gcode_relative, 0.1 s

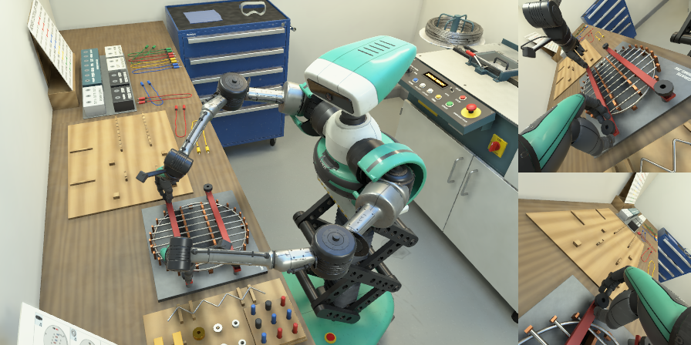R 599 -148 64, 1 0 -100, 19 -98 0, 27, tips 16 26 124, 24 67 125, 6 68 125, -10 42 56, -22 41 51. L 608 173 67, 0 0 -100, 6 100 0, 27, tips 14 -26 124, 24 -69 125, 6 -68 125, -10 -43 56, -22 -42 50. Base. Camera 689 890 965, -28 -73 -63, -94 35 1

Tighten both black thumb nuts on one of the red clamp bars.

T1 G91 G1 X-0.8 Y0.8 Z0.5 A0.4 B-0.1 C11.4 S37.1
T1 M100 (thumb) -0.3 -3.0 0.2
T1 M100 (index) 0.1 1.8 0.1
T1 M100 (ring) -0.1 -1.6 3.2
T1 M100 (little) 0.4 -1.2 1.4
T2 G91 G1 X0.7 Y-0.3 Z0.4 A-0.3 B0.1 C11.7 S37.1
T2 M100 (thumb) -0.4 3.3 0.0
T2 M100 (index) 0.1 -1.0 0.0
T2 M100 (ring) 0.1 1.3 2.1
